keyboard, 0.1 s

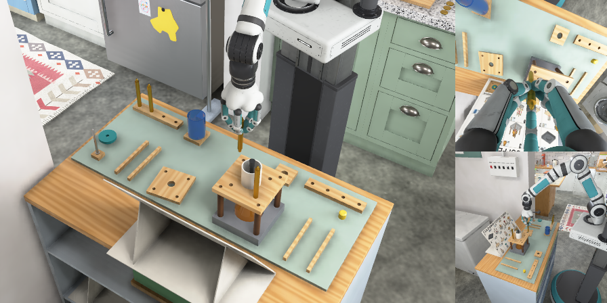R 52 1053 1138, 0 100 1, 37 1 -93, 9, tips 0 -11 147, 11 -4 147, 8 10 147, -8 11 146, -12 -3 147. Base. Camera 1333, 1 71 70, 100 -2 0

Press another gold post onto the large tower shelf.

> d11 f1 s7 x9
